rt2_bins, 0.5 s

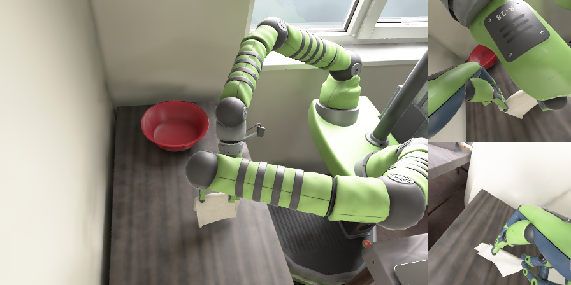R 610 218 963, 0 -8 -100, 4 100 -8, 0, tips 15 28 146, 15 43 144, 6 35 76. L 698 209 963, 0 8 -100, 4 100 8, 0, tips 16 -30 146, 16 -46 143, 6 -36 68. Camera 802 678 1703, -18 -66 -73, -98 18 7

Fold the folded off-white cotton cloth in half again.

0 127 101 107 128 128 128 254 128 128 128 128 128 128 128 128 128 127 101 107 128 128 128 255 128 128 128 128 128 128 128 128 128
